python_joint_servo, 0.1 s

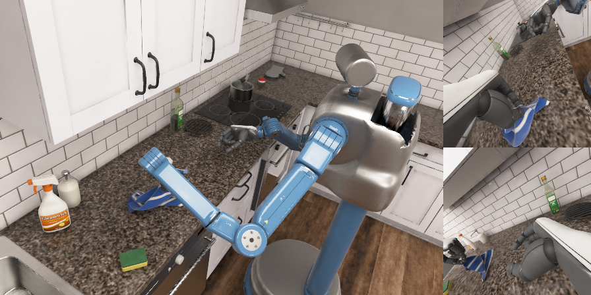R joints 19 20 -52 135 1 -63 103, 541 164 1086, 16 89 -42, 98 -17 0, 18, tips 21 39 177, 30 95 178, 1 61 105, -16 57 94, -31 56 85. L joints 14 57 12 97 91 -93 -50, 612 554 1061, 3 -6 -100, -51 86 -6, 0, tips 22 -57 174, 24 -77 176, 9 -64 89, -15 -61 80, -31 -59 73. Torso joints 461. Camera -61 1424 2037, 36 -74 -56, -86 -50 11
right.servo_j([0.335, 0.344, -0.913, 2.349, 0.012, -1.095, 1.789])
right.gripper.move(0.018)
right.move_thumb(0.021, 0.039, 0.177)
right.move_index(0.030, 0.095, 0.178)
right.move_middle(0.001, 0.061, 0.105)
right.move_ring(-0.016, 0.057, 0.094)
right.move_little(-0.031, 0.056, 0.085)
left.servo_j([0.236, 0.988, 0.202, 1.691, 1.595, -1.627, -0.880])
left.gripper.move(0.000)
left.move_thumb(0.022, -0.057, 0.174)
left.move_index(0.024, -0.077, 0.176)
left.move_middle(0.009, -0.064, 0.089)
left.move_ring(-0.015, -0.061, 0.080)
left.move_little(-0.031, -0.059, 0.073)
torso.move(0.461)

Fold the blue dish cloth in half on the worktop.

right.move_thumb(0.022, 0.038, 0.177)
right.move_index(0.028, 0.094, 0.178)
right.move_middle(0.001, 0.062, 0.106)
right.move_little(-0.030, 0.055, 0.084)
left.servo_j([0.241, 1.008, 0.256, 1.769, 1.620, -1.623, -0.717])
left.move_thumb(0.025, -0.089, 0.160)
left.move_index(0.030, -0.045, 0.160)
left.move_ring(-0.014, -0.061, 0.079)
